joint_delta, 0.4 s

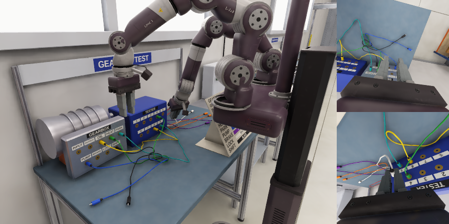R joints -44 37 36 91 -85 29 148, 434 20 1003, 48 -21 -85, 40 91 0, 12. L joints 41 -13 66 71 0 56 -40, 329 423 1176, 0 0 -100, -1 100 0, 25. Torso joints 882. Base. Camera -195 856 1431, 58 -73 -36, -78 -62 0

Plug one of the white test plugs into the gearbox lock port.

R373529505450486488470488 L500499500501500500500500 B500500500
